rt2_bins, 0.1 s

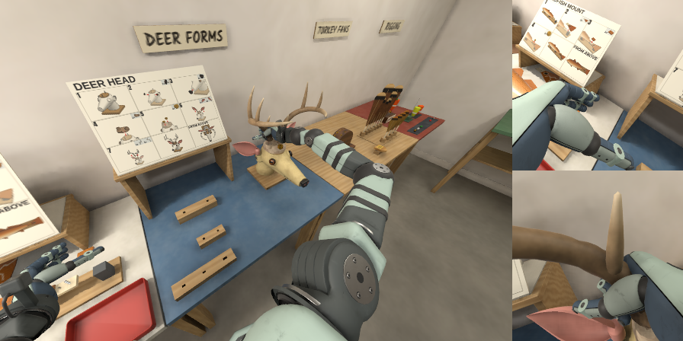R 541 -577 283, 71 58 -40, 65 -76 4, 0, tips 15 18 107, 16 30 60, 5 29 59, -6 15 57. L 503 60 305, 50 -78 -38, -82 -57 9, 81, tips 13 9 104, 18 -85 106, 3 -87 105, -10 -88 102. Base. Head -50 42. Camera 108 -67 680, 48 -57 -67, -77 -64 0

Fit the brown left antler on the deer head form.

0 128 128 128 128 128 128 255 128 128 128 128 128 128 128 128 128 128 128 128 128 128 128 128 128 128 0 128 128 128 128 128 128 128 128 128 128 128 128 128 128 128 128 128
